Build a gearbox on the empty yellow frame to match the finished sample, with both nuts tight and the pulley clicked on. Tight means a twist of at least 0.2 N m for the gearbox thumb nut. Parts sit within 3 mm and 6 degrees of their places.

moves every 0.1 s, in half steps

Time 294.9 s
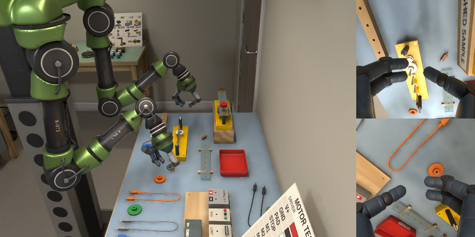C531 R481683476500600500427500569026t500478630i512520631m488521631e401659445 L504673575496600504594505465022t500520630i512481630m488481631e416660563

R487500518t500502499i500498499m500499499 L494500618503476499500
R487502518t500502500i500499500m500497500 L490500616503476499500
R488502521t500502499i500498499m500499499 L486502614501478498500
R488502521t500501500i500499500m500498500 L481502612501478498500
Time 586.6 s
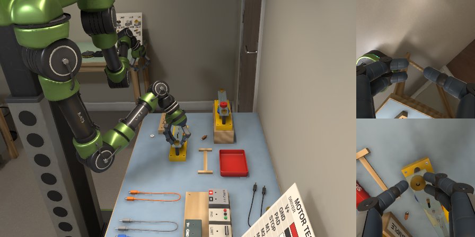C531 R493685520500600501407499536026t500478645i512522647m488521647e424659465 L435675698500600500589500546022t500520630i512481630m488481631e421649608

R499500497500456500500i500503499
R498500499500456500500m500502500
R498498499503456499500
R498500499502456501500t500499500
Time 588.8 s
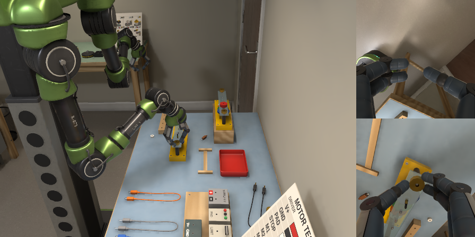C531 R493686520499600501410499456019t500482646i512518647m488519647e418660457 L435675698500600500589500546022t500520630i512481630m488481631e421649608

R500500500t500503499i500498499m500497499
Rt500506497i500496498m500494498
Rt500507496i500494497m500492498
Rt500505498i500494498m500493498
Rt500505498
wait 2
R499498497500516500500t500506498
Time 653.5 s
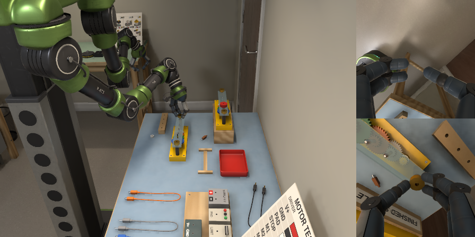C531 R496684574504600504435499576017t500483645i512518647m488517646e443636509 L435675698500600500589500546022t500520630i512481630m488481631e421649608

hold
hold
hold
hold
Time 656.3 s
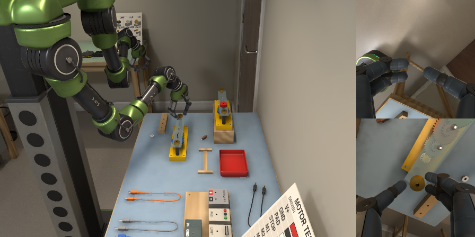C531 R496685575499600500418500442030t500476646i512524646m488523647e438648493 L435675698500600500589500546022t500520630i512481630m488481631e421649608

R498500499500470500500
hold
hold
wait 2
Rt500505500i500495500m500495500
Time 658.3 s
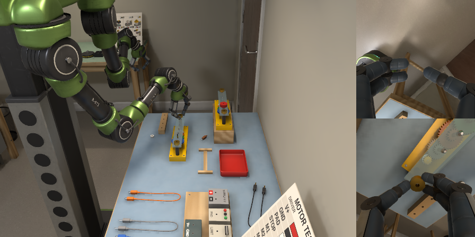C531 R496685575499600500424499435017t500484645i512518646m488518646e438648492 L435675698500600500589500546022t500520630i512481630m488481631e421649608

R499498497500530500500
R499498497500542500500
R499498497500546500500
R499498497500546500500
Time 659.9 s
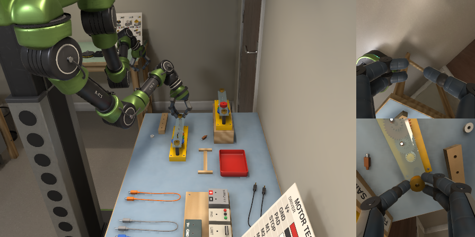C531 R496685574500600501407499535017t500483645i512517646m488517646e440641504 L435675698500600500589500546022t500520630i512481630m488481631e421649608

R496498498500544500500
R496498498500544500500
R497500497500544500500
R497500497500546500500
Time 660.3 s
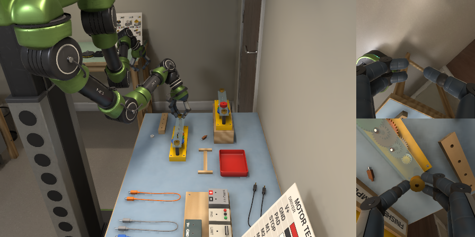C531 R496685574500600501419499559017t500483645i512517646m488517646e442638507 L435675698500600500589500546022t500520630i512481630m488481631e421649608

R497500497500546500500
R496500498500546500500
R496500498500544500500
R496498498500530500500
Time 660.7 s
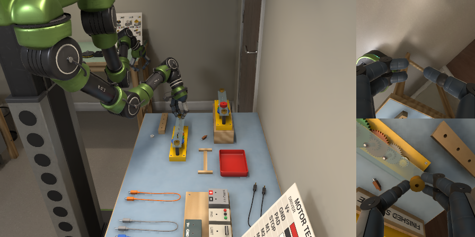C531 R496685574500600502438499579017t500483645i512517646m488517646e444634511 L435675698500600500589500546022t500520630i512481630m488481631e421649608

hold
hold
hold
R499498497500486500500t500506498i500496498m500495498
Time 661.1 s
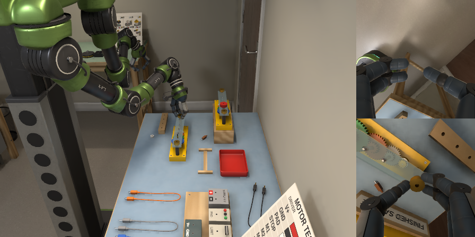C531 R496685574500600501441499581017t500483645i512517646m488517646e445633511 L435675698500600500589500546022t500520630i512481630m488481631e421649608

R499498497500470500500t500502500i500499500m500498500
R499498497500458500500t500499500i500501500m500501500
R500500500500454500500t500498500i500502500m500502500
R500500500500454500500t500497500i500503500m500504500
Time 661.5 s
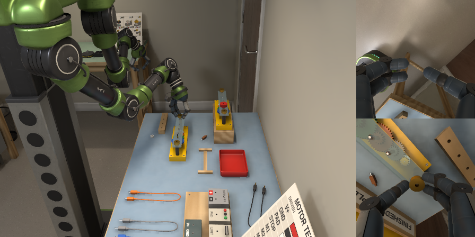C531 R496685574499600501423499564021t500481645i512519647m488519647e443636509 L435675698500600500589500546022t500520630i512481630m488481631e421649608

R501500498500454500500t500496500i500504500m500505500
R499498497501454498500t500495500i500504500
R498498499501454498500i500502500
R498498499501454498500i500501500
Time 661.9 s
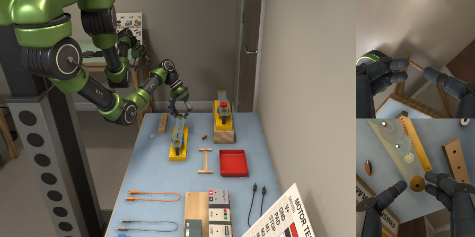C531 R496685574499600501409499540030t500476645i512523647m488523647e441640505 L435675698500600500589500546022t500520630i512481630m488481631e421649608

R498498499500456500500
R499498497500456500500
R498498499500454500500
R498498499501454498500
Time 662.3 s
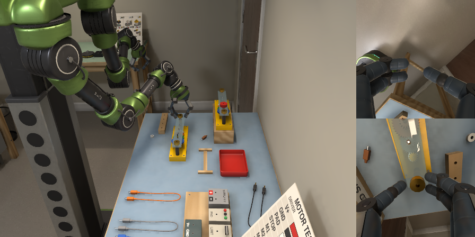C531 R496685574499600500401499514030t500476645i512523647m488523647e439643502 L435675698500600500589500546022t500520630i512481630m488481631e421649608

R498498499501454498500
R498498499501456498500
R498498499502456501500
R498498499502454501500
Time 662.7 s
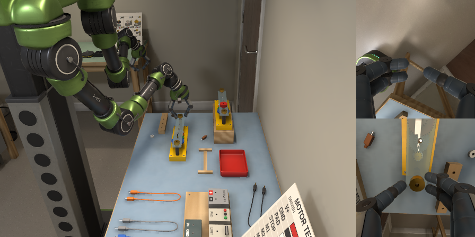C531 R496685575499600501401499487030t500476645i512523647m488523647e438645498 L435675698500600500589500546022t500520630i512481630m488481631e421649608

R499498497500454500500
R498498499500454500500
R497498501500456500500
R498500499502456501500
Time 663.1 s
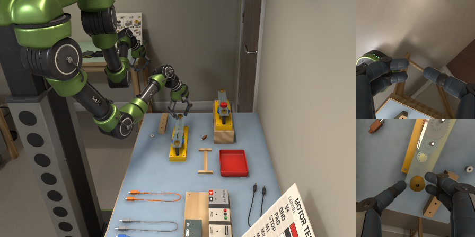C531 R496685575499600500408499460030t500476645i512523647m488523647e438647495 L435675698500600500589500546022t500520630i512481630m488481631e421649608

R499498497502454501500
R499498497503454499500
R498498499501456498500
R496498498500470500500
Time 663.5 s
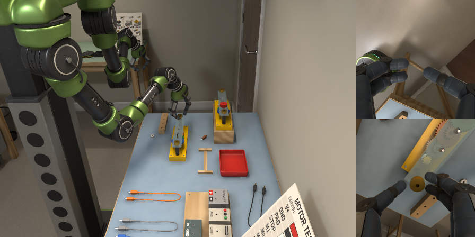C531 R496685575499600500422499437030t500476645i512523647m488523647e438648492 L435675698500600500589500546022t500520630i512481630m488481631e421649608

hold
hold
hold
hold
Rt500505500i500495500m500495500
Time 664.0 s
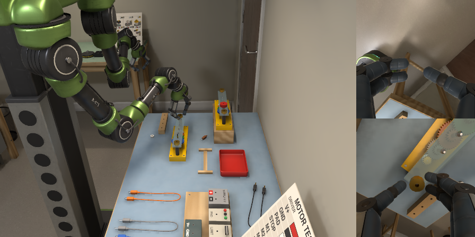C531 R496685575499600500425499434030t500476645i512523647m488523647e438648492 L435675698500600500589500546022t500520630i512481630m488481631e421649608

hold
Ri500495500m500495500
Rt500505500i500495500m500495500
Rt500505500i500495500m500495500
Rt500502500i500498500m500499500
Rt500502499i500498499m500497499
Rt500506498i500495498m500495498
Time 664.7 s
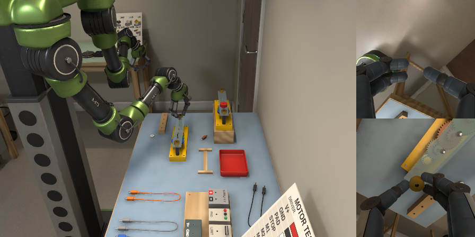C531 R496685575499600500425499434018t500482645i512517647m488518647e438648492 L435675698500600500589500546022t500520630i512481630m488481631e421649608

Rt500508496i500493497m500493497
Rt500508497
Rt500508497i500493498m500492498
hold
R498498499501502498500
R499498497501516498500
R499500497500530500500
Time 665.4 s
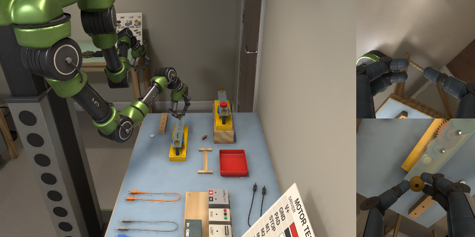C531 R496685575499600500421499438017t500483645i512516647m488517647e438648492 L435675698500600500589500546022t500520630i512481630m488481631e421649608

R499500497500540500500
R499500497500544500500
R499500497500546500500
R499500497500546500500
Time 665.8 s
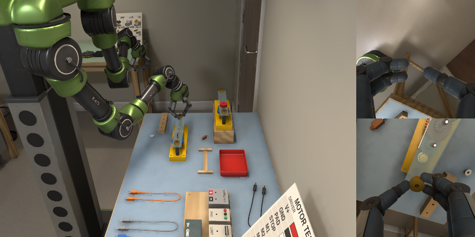C531 R496685575498600500408499461017t500483645i512516647m488517647e438647494 L435675698500600500589500546022t500520630i512481630m488481631e421649608

R499498497500546500500
R499498497501546498500
R499498497499546497500
R499500497498546499500
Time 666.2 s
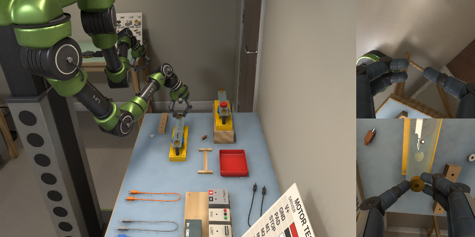C531 R496685575499600501401499488017t500483645i512516647m488517647e438646497 L435675698500600500589500546022t500520630i512481630m488481631e421649608

R501498498500546500500
R499500497500546500500
R499500497500544500500
R499500497498544499500
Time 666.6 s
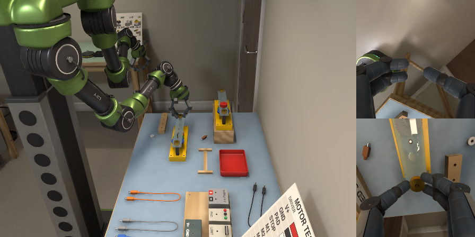C531 R496685574499600501401499515017t500483645i512516647m488517647e439643501 L435675698500600500589500546022t500520630i512481630m488481631e421649608

R499500497500546500500
R499498497500546500500
R499500497500546500500
R499500497498546499500
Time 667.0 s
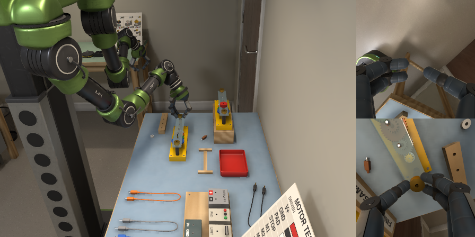C531 R496685574499600501409499542017t500483645i512516647m488517647e440640504 L435675698500600500589500546022t500520630i512481630m488481631e421649608

R499498497498546499500
R499498497500544500500
R499500497500544500500
R499500497500546500500
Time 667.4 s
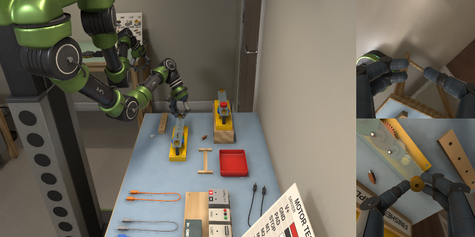C531 R496685574500600501424499565017t500483645i512516647m488517647e442637508 L435675698500600500589500546022t500520630i512481630m488481631e421649608

R499498497500546500500
R499498497500544500500
R499498497500530500500
hold
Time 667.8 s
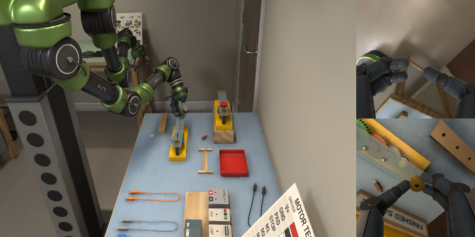C531 R496685574500600501440499580017t500483645i512516647m488517647e445634511 L435675698500600500589500546022t500520630i512481630m488481631e421649608

hold
hold
hold
R499500497500484500500t500504499i500496499m500496499
R499500497500470500500t500499500i500499500m500499500
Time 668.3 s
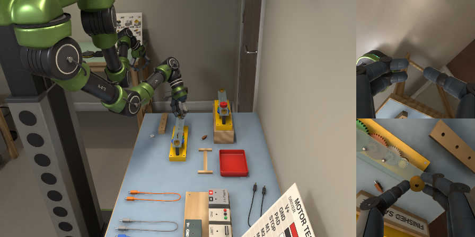C531 R496685574500600501441499581017t500483645i512517647m488517647e445634511 L435675698500600500589500546022t500520630i512481630m488481631e421649608

R499498497500458500500t500498500i500501500m500502500
R499498497500456500500t500497500i500503500m500503500
R499500497500454500500t500496500i500503500m500504500
R498500499501454498500t500495500i500505499m500506499
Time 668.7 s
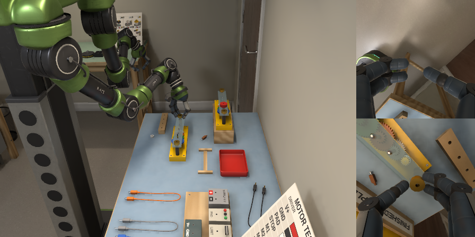C531 R496685574499600501421499562023t500480645i512520647m488520647e443637508 L435675698500600500589500546022t500520630i512481630m488481631e421649608

R498498499501454498500m500504499
R497498501501454498500
R498498499500454500500i500501500
R498498499500454500500m500499500
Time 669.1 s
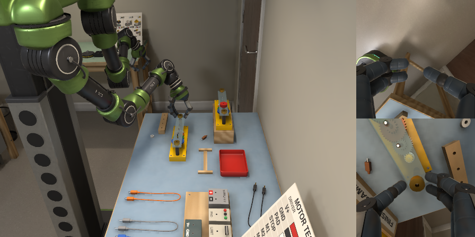C531 R496685574499600501407499538031t500476645i512524646m488524646e440640505 L435675698500600500589500546022t500520630i512481630m488481631e421649608

R498498499500454500500m500499500
R500498500501454498500
R500500500501456498500
R498498499500456500500
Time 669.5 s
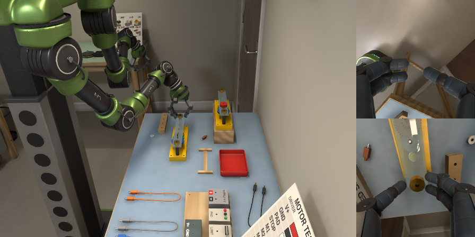C531 R496685575499600501401499511030t500476645i512524646m488523646e439643501 L435675698500600500589500546022t500520630i512481630m488481631e421649608

R499498497500456500500
R499498497502454501500
R498500499502454501500
R498500499502454501500
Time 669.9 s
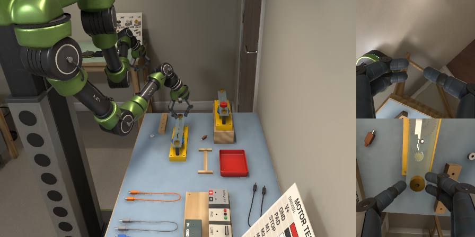C531 R497685575499600500401499483030t500476645i512524646m488523646e438646497 L435675698500600500589500546022t500520630i512481630m488481631e421649608

R498498499501454498500
R498498499501454498500
R498498499500456500500
R498498499502456501500
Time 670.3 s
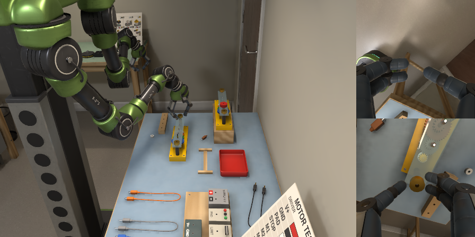C531 R496685575499600500410499457030t500476645i512524646m488523646e438647494 L435675698500600500589500546022t500520630i512481630m488481631e421649608

R498498499502456501500
R498498499502456501500
R498498499500470500500
hold
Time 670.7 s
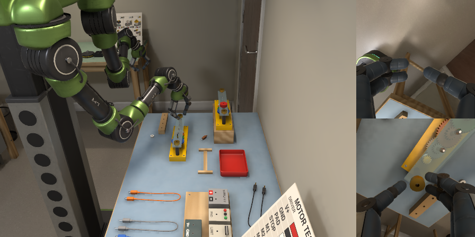C531 R496685575499600500423499436030t500476645i512524646m488523646e438648492 L435675698500600500589500546022t500520630i512481630m488481631e421649608

hold
hold
hold
Rt500504500i500495500m500496500
hold
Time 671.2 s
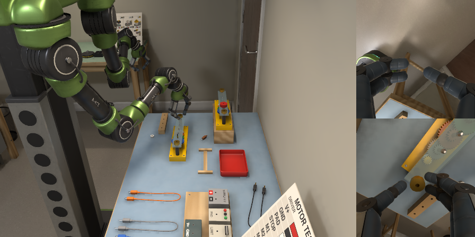C531 R496685575499600500424499435027t500478645i512522646m488522646e438648492 L435675698500600500589500546022t500520630i512481630m488481631e421649608

Rm500496500
Rt500504500i500495500m500496500
Rt500504500i500495500m500496500
Rt500504500i500499500m500501500
Rt500501501i500501500m500501500
Rt500502499i500497499m500497499
Rt500505498i500493498m500494499
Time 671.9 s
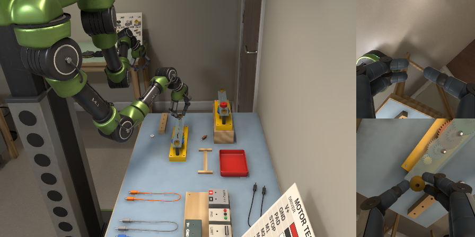C531 R496685575499600500424499435018t500483645i512518647m488519647e438648492 L435675698500600500589500546022t500520630i512481630m488481631e421649608

Rt500507497i500491497m500492498
hold
Rt500507498m500493498
Rt500507497
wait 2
R498498499501514498500
R499498497501530498500
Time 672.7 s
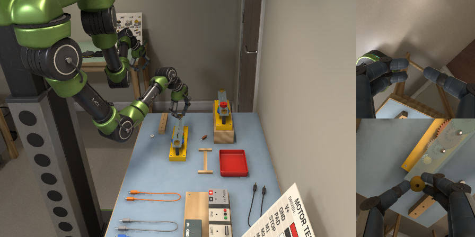C531 R496685575499600500422499438017t500483644i512517646m488518647e438648492 L435675698500600500589500546022t500520630i512481630m488481631e421649608

R499498497500540500500
R499500497500544500500
R499500497500546500500
R499498497501546498500
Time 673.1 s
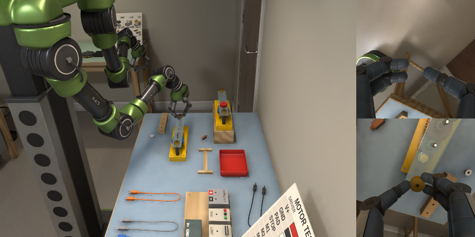C531 R496685575499600500408499461017t500483644i512517646m488518647e438647494 L435675698500600500589500546022t500520630i512481630m488481631e421649608

R499498497500546500500
R499498497500546500500
R499498497500546500500
R499500497498546499500
